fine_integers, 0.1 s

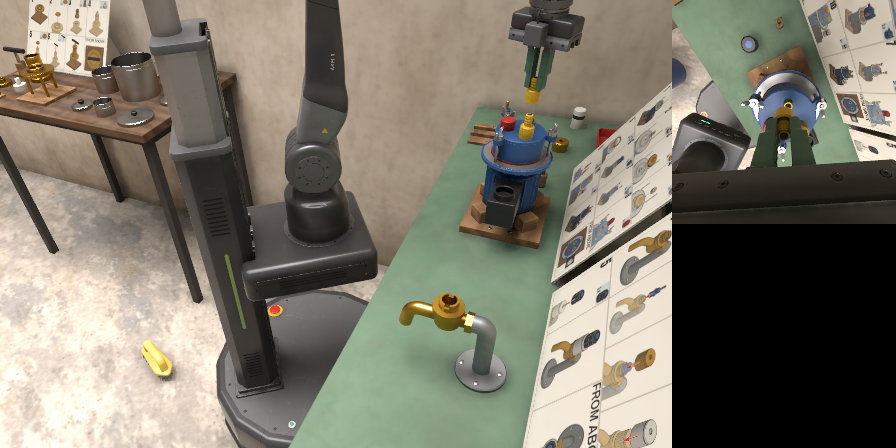R 474 -122 1059, 0 1 -100, 54 -84 -1, 12. Base. Camera -49 -948 1459, 12 78 -61, 98 -20 -6
47377,-12195,105887,-30079,-8865,-26,1170,0,0,0

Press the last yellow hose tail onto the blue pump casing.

47585,-12537,103746,-30129,-8902,-43,0,-7,6,3
